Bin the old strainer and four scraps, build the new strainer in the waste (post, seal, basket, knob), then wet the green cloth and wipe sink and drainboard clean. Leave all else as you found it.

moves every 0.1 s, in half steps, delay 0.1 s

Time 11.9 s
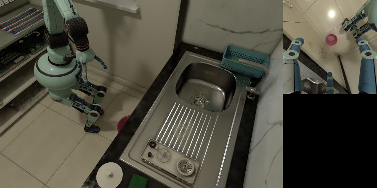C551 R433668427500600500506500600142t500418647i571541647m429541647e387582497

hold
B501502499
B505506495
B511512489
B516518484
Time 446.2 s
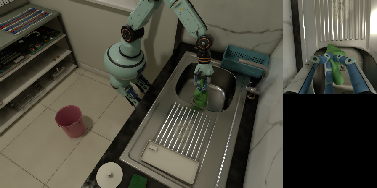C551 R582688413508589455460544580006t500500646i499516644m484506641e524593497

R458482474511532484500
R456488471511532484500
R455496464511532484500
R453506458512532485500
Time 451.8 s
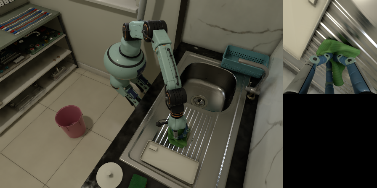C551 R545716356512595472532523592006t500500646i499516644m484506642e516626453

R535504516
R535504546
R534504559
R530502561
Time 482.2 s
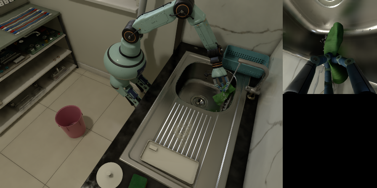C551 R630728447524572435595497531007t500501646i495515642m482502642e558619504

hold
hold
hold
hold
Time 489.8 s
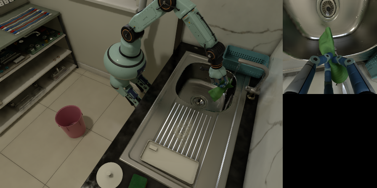C551 R616705438536593494584470545007t500501646i495516642m483502641e536603491

R515460451525492475500i486473482
R526470454522494475500
R535476457522494475500
R541480460522496475500
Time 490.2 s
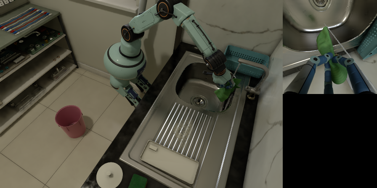C551 R620697428552585513574448542007t500501646i495516642m483502641e535609481

R545484463521496473500
R545490466521496473500
R545502475520496479500
R546514483517498482500
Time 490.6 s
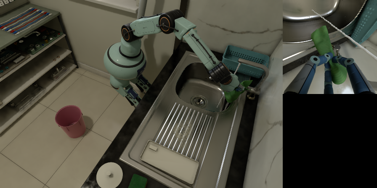C551 R631694420565571528562429535007t500501646i495516642m483502641e538622470

R544524494512498485500
R541530498507498489500
R540534501506500491500
R537536503507500493500
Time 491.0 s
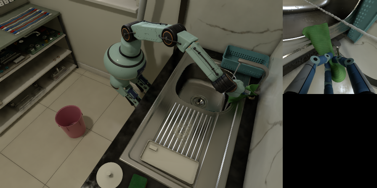C551 R640699419570562535555422530007t500501646i495516642m483502641e542637463

R530528503506500494500
R520518502504500495500
R512506504502500496500
R508498505
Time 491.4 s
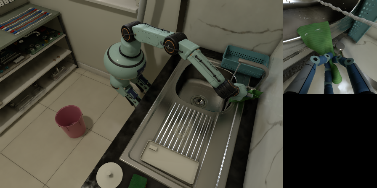C551 R646704420572558538552419526007t500501646i495516642m483502641e546649461

R506492510
R506488513
R506486513
R506486510
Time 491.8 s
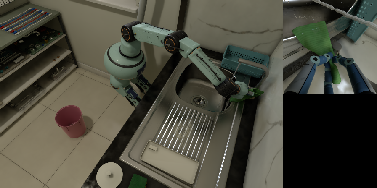C551 R648702422573558538551418526007t500501646i495515642m483502641e546647462

R507486512
R506486513
R506486513
R507488512
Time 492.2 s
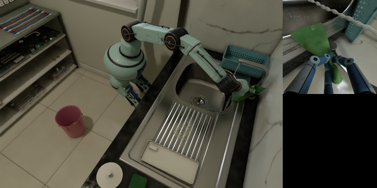C551 R649700425573558538551418526007t500501646i495515642m483502641e546644464

R506492510
R506494510
R505496509
R503496505
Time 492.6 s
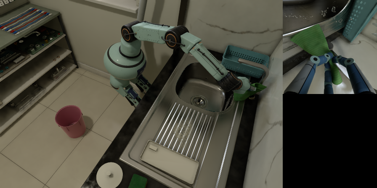C551 R650698427573558538551418526007t500501646i495515642m483502641e547642465

hold
R501500502
hold
hold
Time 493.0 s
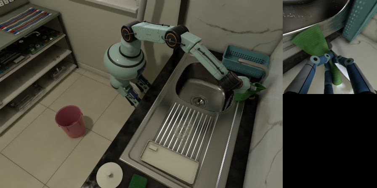C551 R650698427573558538551418526007t500501646i495515642m483502641e547641466

hold
hold
hold
hold
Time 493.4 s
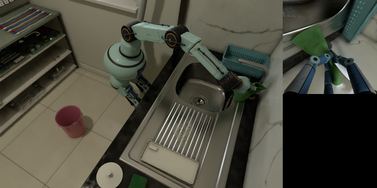C551 R650698427573558538551418526007t500501646i495515642m483502641e547641466

hold
hold
hold
hold
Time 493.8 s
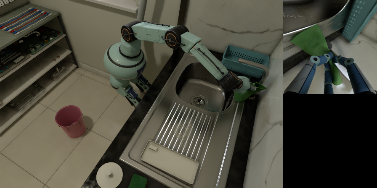C551 R650698427573558538551418526007t500501646i495515642m483502641e547641466

hold
hold
hold
hold
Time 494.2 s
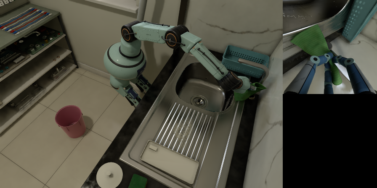C551 R650698427573558538551418526007t500501646i495515642m483502641e547641466

hold
Rt500520486i488474485m517498493
Rt500518488i490476487m515500494
Rt500515491i494478491m510502497
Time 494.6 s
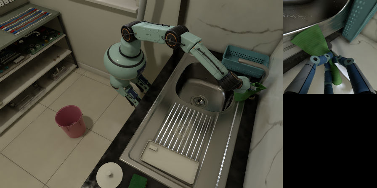C551 R650698427573558538551418526007t500501646i495516643m483502641e547641466

Rt500517489i492477489m513500496
Rt500519487i489475486m516499494
Rt500521485i487474483m519497491
Rt500522484i486473482m520497491
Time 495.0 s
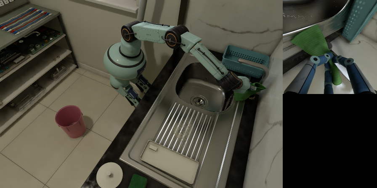C551 R650698427573558538551418526007t500501646i495516643m483502641e547641466

hold
hold
Rt500517489i491476488m514500495
Rt500511493i498480494m506504499
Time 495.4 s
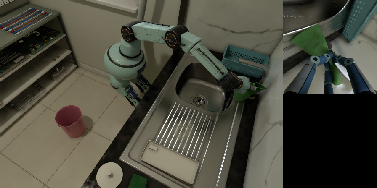C551 R650698427573558538551418526007t500501646i495515643m483502641e547641466

hold
Rt500514492i495479492m510503498
Rt500516490i492477490m513501496
Rt500518488i490476487m515499494
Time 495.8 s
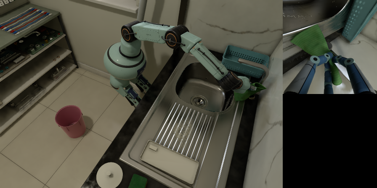C551 R650698427573558538551418526008t500501646i495516643m482502642e547641466

Rt500520486i488474484m518498492
Ri488475485m517498493
Rt500514492i495479492m509503498
Rt500510494i499481495m505505500
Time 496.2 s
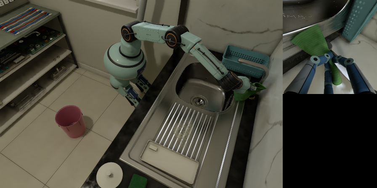C551 R650698427573558538551418526007t500501646i495515643m482502641e547641466

hold
Rt500513492i496479493m509503498
Rt500515490i493478490m512501496
R501500502t500517489i491476488m515500495
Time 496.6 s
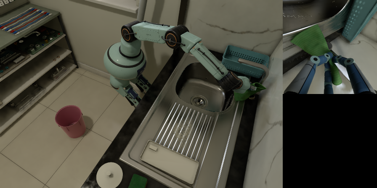C551 R650698427573558538551418526008t500500646i495516643m482502642e547641466

R503500505t500519487i489475485m517498493
Rt500521485i486474483m519497491
Rt500522484i485473481m520496490
hold
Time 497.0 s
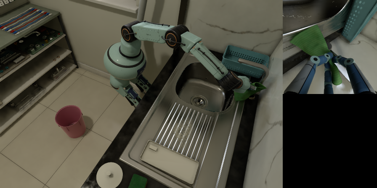C551 R650698428573558538551418526007t500501646i495515643m482502642e547641466

hold
hold
R492498495
R480498486
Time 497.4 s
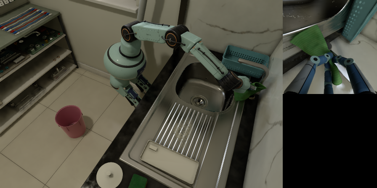C551 R650698428573558538551418526007t500501646i495515643m483502641e547641466

R468496475t500520486i488475484m517498492
R460492468496500500500t500514491i495478491m510502497
R447486471484498505500t500510494i499481495m505505500
R437480478474496511500
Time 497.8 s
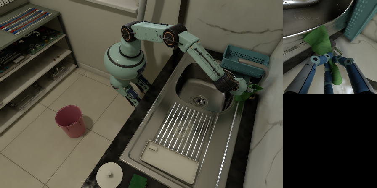C551 R643697422572559536552419529007t500501646i495516643m482502642e544639464

R432474481466496514500t500513492i496479493m509503498
R433476482464496515500t500515490i494478490m512502496
R434476484464494515500t500517489i491476488m515500495
R435476481467494515500t500519487i489475486m517499493
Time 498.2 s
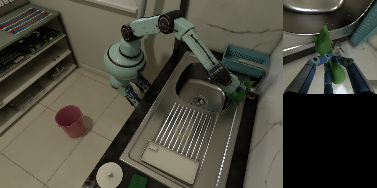C551 R628692417565573521557434549008t500501646i495515643m482502642e537622469

R433480475467494515500t500521485i487474483m519498491
R433484468468492517500t500522484i486473482m520497490
R435490460470490521500
R435496451472488524500
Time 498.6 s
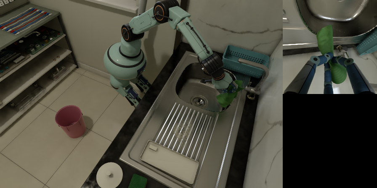C551 R613688411556583506560455566007t500501646i494515642m482501642e531611475

R435498448474486523500i487474483
R433496447474486523500
R430498447474486523500
R430498447474486523500
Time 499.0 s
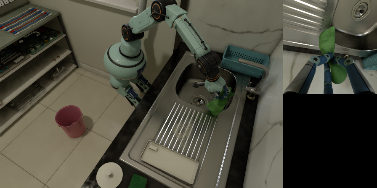C551 R597688399541591494558479579007t500501646i493515641m482500641e527609474

R433500445474488523500
R436504445474488523500
R437508443478486521500
R437510440481488519500
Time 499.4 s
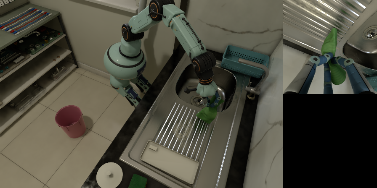C551 R582688386527594480551504586008t500501646i492515641m482500641e525608473

R436516434487490517500
R437518431492490514500
R437524428494490513500
R441524431495490510500
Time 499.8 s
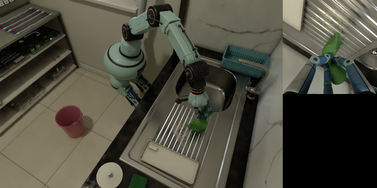C551 R568692371518595474542517589008t500501646i492514641m482499641e522612467

R442528432496488512500
R444532436496490512500
R460538450495494508500
R477544467
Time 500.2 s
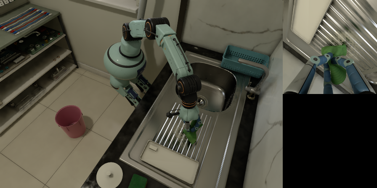C551 R555699357512595473533522592008t500501646i492514640m482499641e519623456

R486546478
R489548486
R491546489
R493542493
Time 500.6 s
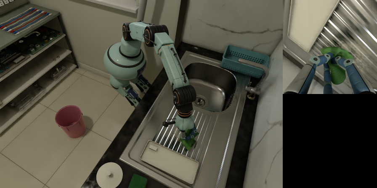C551 R552709352512595472532523592008t500501646i491514640m482499641e518631451

R495530496
R497522499
R500518500
R500518500
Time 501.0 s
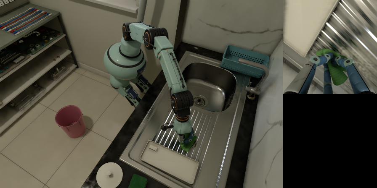C551 R551715351512595471532524592008t500501646i491514640m482499641e518634449

R502516499i490475485
R502514499
R502514499
hold
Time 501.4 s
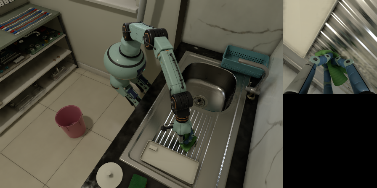C551 R551716351512595471532524592008t500502645i491514640m482499641e518634449

hold
R489514505501500502500
R480514513
R490514530i491475487
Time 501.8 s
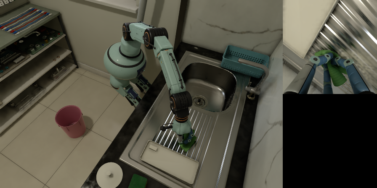C551 R550716352512595471532524592009t500502645i490514639m482498640e518633449

R509512546
R523512556m520501492
R528512558
R530512557
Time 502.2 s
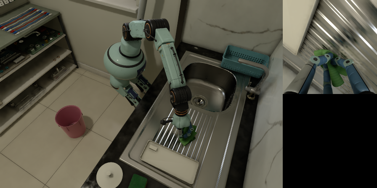C551 R552716361512595470532525592009t500502645i490514639m482498640e519625455

R531512554
R529510555
R531512558
R530512557
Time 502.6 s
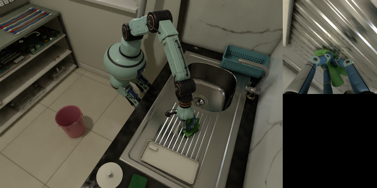C551 R558716373512595470532525592009t500502645i490514639m482498640e522617462

R528512558
R526510557
R521510553
R497510525
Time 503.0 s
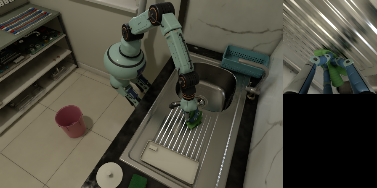C551 R564716384512595470532524592009t500502645i490514639m482498640e524612469

R470510493
R460512466
R464512452
R469510446
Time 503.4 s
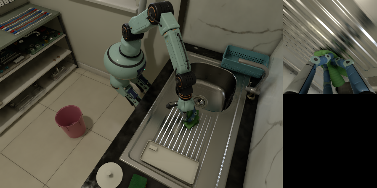C551 R559716382512595471532524592010t500503645i489514639m482498640e523611469

R470510448
R469510446
R470510443
R471512445
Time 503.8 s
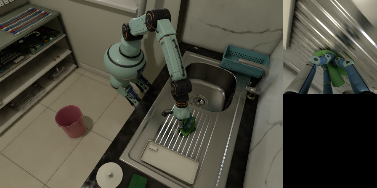C551 R552716370512595472532523592010t500503645i489514639m482498640e520616462

R471510445
R471510445t500519486
R475512445
R497512450
